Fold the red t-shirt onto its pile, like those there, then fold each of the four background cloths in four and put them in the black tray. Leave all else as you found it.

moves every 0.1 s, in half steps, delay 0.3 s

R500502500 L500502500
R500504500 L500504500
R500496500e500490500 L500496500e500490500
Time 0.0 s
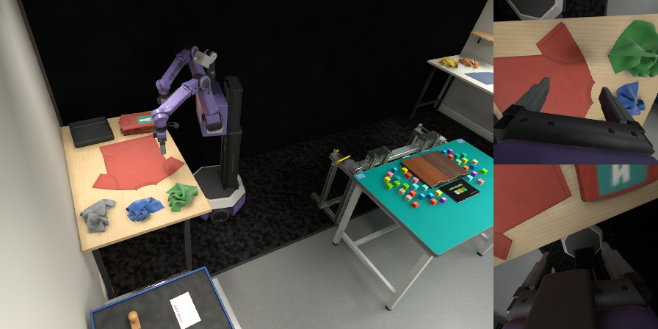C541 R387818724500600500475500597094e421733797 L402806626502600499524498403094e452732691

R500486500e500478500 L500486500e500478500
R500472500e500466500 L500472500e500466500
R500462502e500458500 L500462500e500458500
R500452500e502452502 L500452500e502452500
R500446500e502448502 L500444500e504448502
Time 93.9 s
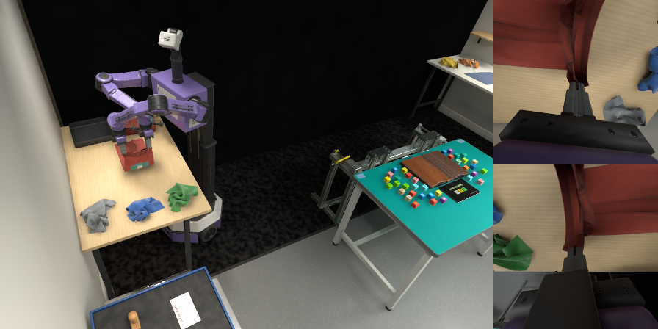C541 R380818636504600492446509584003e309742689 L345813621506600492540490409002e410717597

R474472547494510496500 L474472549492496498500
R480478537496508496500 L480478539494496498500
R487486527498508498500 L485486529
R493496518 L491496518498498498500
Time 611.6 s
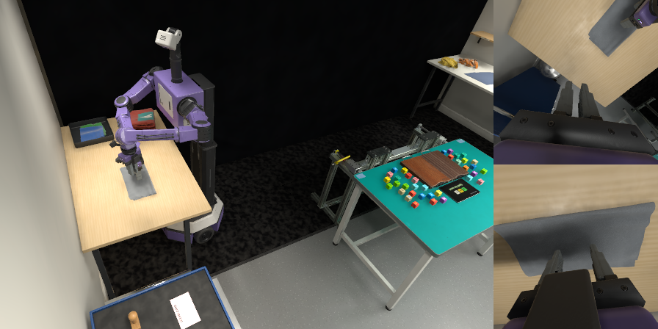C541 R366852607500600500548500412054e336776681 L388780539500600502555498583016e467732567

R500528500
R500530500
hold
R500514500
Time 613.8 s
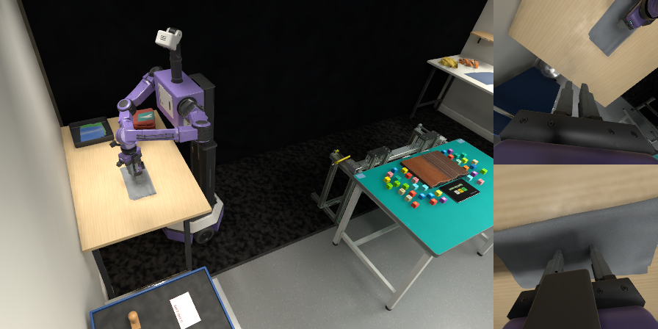C541 R366860606500600500545500411049e339781681 L388780539500600502555499583016e467732567

hold
R500510502500500500497
hold
R500510500500500500497
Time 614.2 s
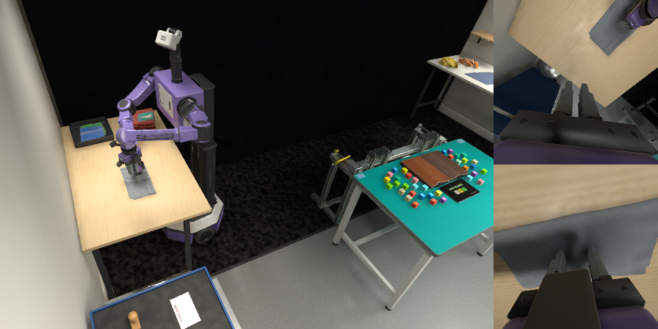C541 R366860606500600500545500411043e339781681 L388780539500600502555499583016e467732567

hold
R500510500500500500497
hold
R500510502500500500497
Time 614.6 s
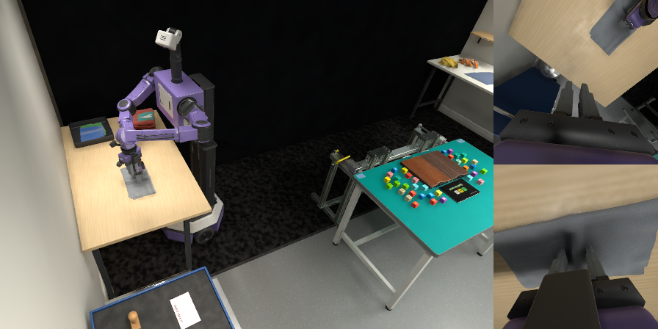C541 R366860606500600500545500411038e339781681 L388780539500600502555499583016e467732567

hold
R500510500500500500497
hold
R500510500500500500497
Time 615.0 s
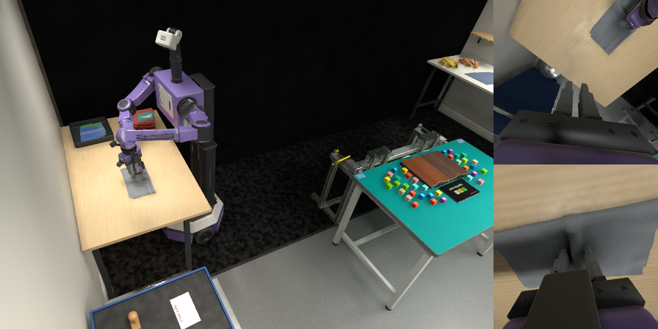C541 R366860606500600500545500411032e339781681 L388780539500600502555499583016e467732567

hold
R498510500500500500497
hold
R498510500500500500497
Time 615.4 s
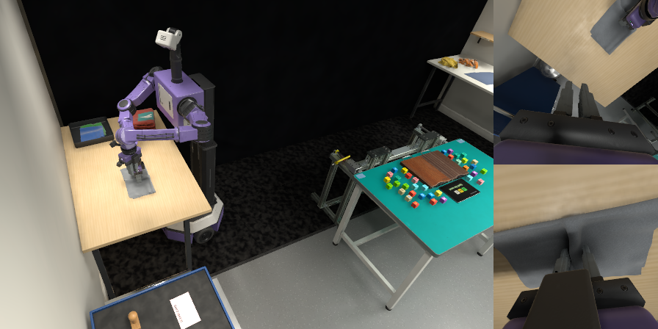C541 R366860606500600500545500411027e339781681 L388780539500600502555499583016e467732567

hold
R500510502500500500497
hold
R500510502500500500497
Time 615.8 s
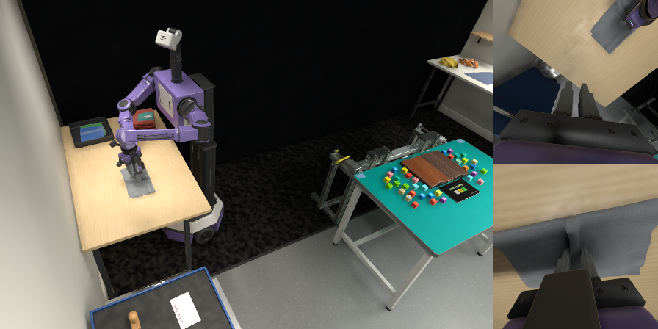C541 R366860606500600500545500411021e339781681 L388780539500600502555499583016e467732567

hold
R500510500500500500497
hold
R500510500500500500497
